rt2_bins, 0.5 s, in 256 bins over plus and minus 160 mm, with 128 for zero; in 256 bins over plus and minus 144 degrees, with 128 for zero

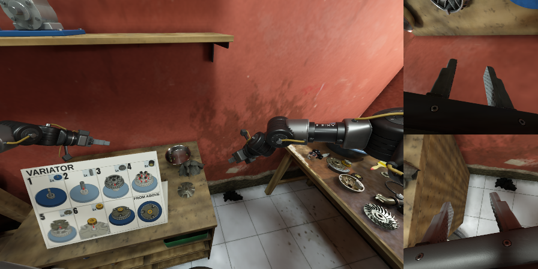R 607 -94 103, 39 31 -87, 63 -78 0, 55. L 578 585 149, 60 -43 -67, 35 90 -26, 41. Base. Camera 135 12 622, 77 11 -63, 14 -99 0

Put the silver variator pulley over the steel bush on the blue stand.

0 128 128 128 128 128 128 127 113 63 94 146 153 141 160 128 128 128
